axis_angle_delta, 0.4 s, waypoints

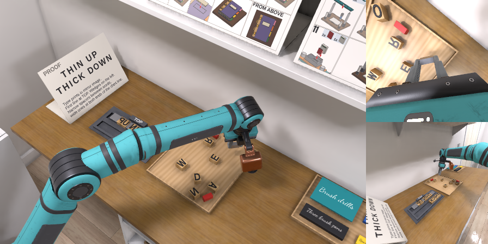R 835 -446 73, 16 14 -98, 65 -76 0, 33. Base. Camera 13 -717 1137, 57 34 -75, 52 -85 1

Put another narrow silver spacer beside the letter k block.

position: -5.6 14.7 0.6; rotation: -0.01 -0.01 1.00 16.7; gripper: 2.8
base: 0.0 0.0 0.0
